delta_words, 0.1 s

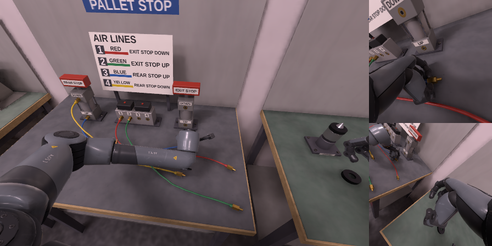R 428 347 206, 0 100 0, -21 -1 98, 15, tips 17 24 108, 26 68 109, 6 44 75, -13 40 67. L 24 619 475, 18 98 6, 39 -2 -92, 2, tips 16 -32 107, 25 -57 108, 6 -45 63, -14 -42 56. Base. Head 14 44. Camera 617, 0 69 72, 100 0 0

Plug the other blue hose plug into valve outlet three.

R right 0 open 1t500500500i500500500m500500500r500500500 L left 1 up 3 close 2t503486494i499512494m500500500r500500500 B500500500 E499500
